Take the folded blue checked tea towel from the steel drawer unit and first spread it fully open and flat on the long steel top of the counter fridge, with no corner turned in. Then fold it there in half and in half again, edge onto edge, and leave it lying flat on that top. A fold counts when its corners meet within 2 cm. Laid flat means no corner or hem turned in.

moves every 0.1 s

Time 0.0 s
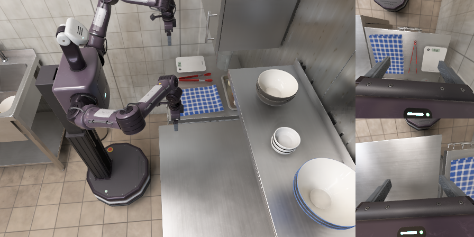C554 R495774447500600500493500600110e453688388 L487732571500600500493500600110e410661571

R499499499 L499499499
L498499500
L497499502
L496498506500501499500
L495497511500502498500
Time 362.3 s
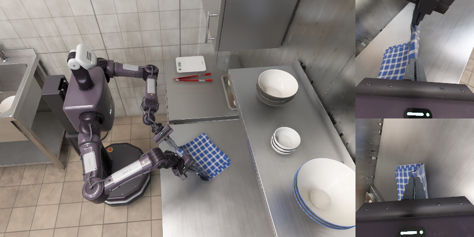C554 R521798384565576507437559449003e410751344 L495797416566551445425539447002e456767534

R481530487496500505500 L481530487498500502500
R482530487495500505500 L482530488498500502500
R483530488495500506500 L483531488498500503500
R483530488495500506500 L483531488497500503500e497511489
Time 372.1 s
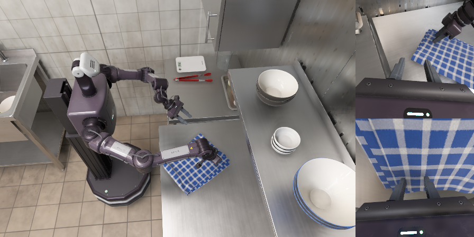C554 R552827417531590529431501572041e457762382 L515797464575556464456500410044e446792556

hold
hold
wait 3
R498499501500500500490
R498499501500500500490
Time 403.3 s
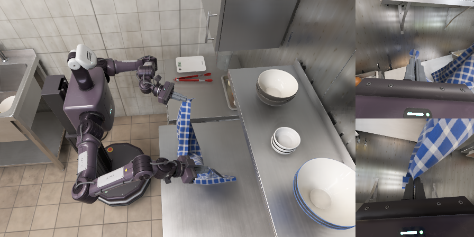C554 R529744361589544515475517595002e401746342 L510733452593509465465508407002e455760549

R486461469503516485500 L499470514495498494500
R488462470503516484500 L500472514496498494500
R489464471502516484500 L501473514496498495500
R490466472501516483500 L502476514496498496500
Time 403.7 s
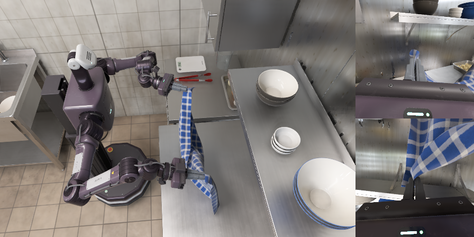C554 R524728347597521493504516599002e392750341 L510720458595499468468505405002e454755554

R492467473501516482500 L503478513496498496500
R495470475501516482500 L504480513496498497500
R496471476501517482500e500504500 L505482513496498498500
R496471476502517482500 L505484513496498498500
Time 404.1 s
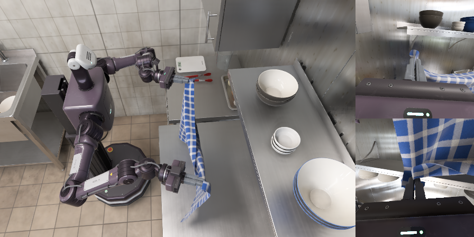C554 R522716336596498472528510595002e389752342 L512713463595493471471501404002e453751557

R496472478503516484500 L504485512497498497500
R497485488503510490500 L502490508498499498500
R497494497
hold
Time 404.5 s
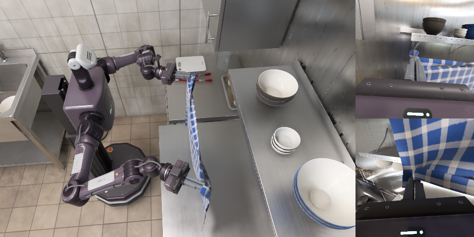C554 R521707329587482454546499589003e391751341 L515708466596490472472498404002e452749560

hold
hold
hold
hold
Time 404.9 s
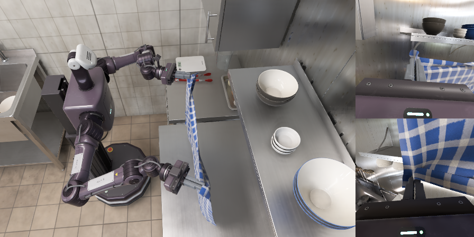C554 R521707329587482454546499589003e391751342 L515708466596490472472498404002e452749560

hold
R499499499
hold
hold
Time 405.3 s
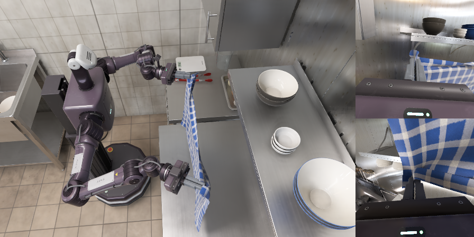C554 R521707329587482454546499589003e391751341 L515708466596490472472498404002e452749560

hold
hold
hold
hold
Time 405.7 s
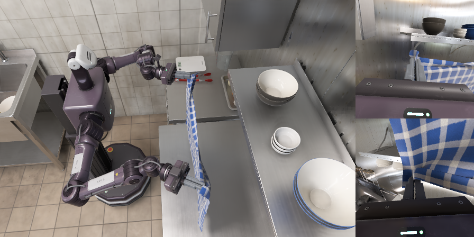C554 R521707329587482454546499589003e391751341 L515708466596490472472498404002e452749560

hold
hold
hold
hold
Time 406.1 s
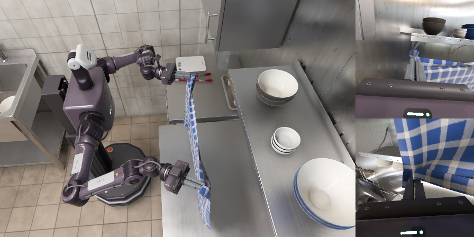C554 R521707329587482454546499589003e391751341 L515708466596490472472498404002e452749560

hold
hold
hold
hold
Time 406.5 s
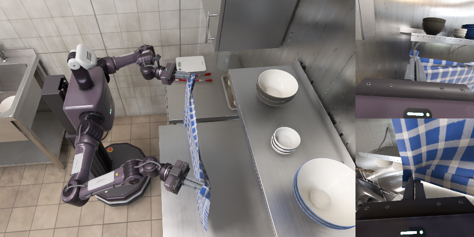C554 R521707329587482454546499589003e391751341 L515708466596490472472498404002e452749560

hold
hold
hold
hold
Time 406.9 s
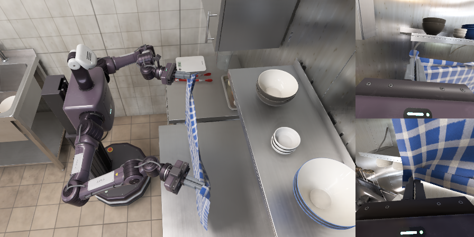C554 R521707329587482454546499589003e391751341 L515708466596490472472498404002e452749560

hold
hold
hold
hold
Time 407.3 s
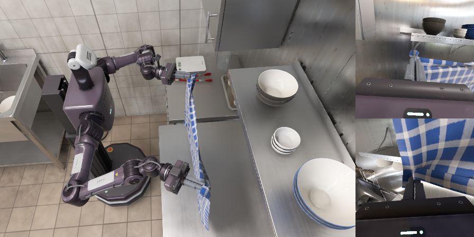C554 R521707329587482454546499589003e391751341 L515708466596490472472498404002e452749560

hold
hold
hold
R510500500499500498500 L511499503496505501500e495501510
R523500501499499495500 L523499504491510502500
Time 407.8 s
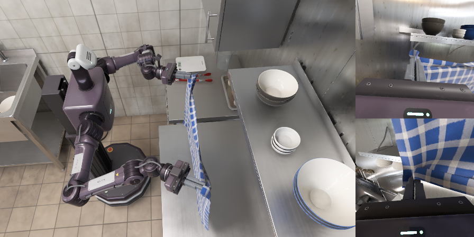C554 R523707329587480454546498589003e392751342 L517708466595490470469496405002e451749561

R529501502498498494500 L529500505489511499500
R528501502498498494500 L529500505489509495500
R527501501498499494500 L528499505490506491500
R528500501497500494500 L529499505492503488500
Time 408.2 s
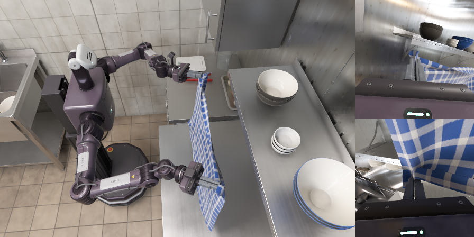C554 R536708330586472457543496590003e402748342 L530708466589479459456483412002e448750567

R535500501497501496500 L535499506495500489500
R542500502497502497500 L541500507498497491500
R547500503497502499500e549488518 L547500507502495493500
R549500503497503501500e550487523 L549500507505494496500
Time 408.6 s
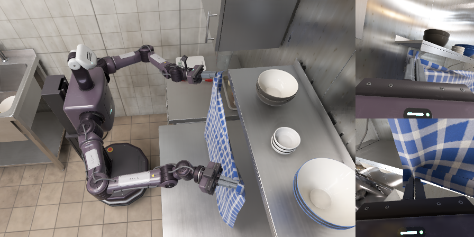C554 R555709331584466457544497590003e419744347 L549708468586466462456487411002e451750561

R541497502497503501500e546489525 L542499507505494497500
R530500502498503501500 L530500506504496498500
R512508500500502503500 L512508504504497501500
R496519499501502505500 L497519504504498504500
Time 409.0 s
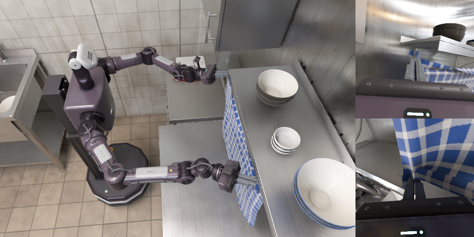C554 R569710332583467456547500588003e433741355 L563710469588467465461494408002e454748553

R485533497503503508500 L486534503506499507500
R481546497504503511500 L482546502508499510500
R480551497505502513500 L479552502508500511500
R478551496505501515500 L477552502508500511500
